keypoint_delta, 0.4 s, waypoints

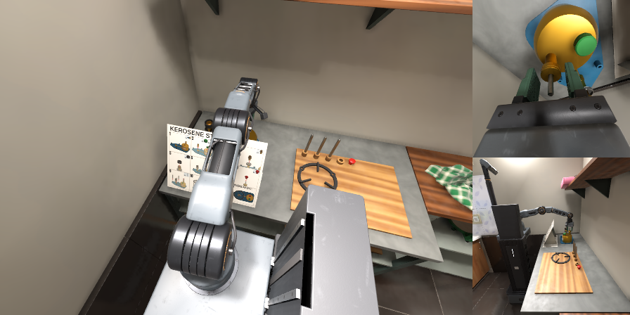R 51 665 742, 0 100 0, -58 0 -81, 46. Base. Head -75 52. Camera 836, 0 79 61, 100 0 0

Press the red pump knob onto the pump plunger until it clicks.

R499455499487499509521499491 B500500500 E500500
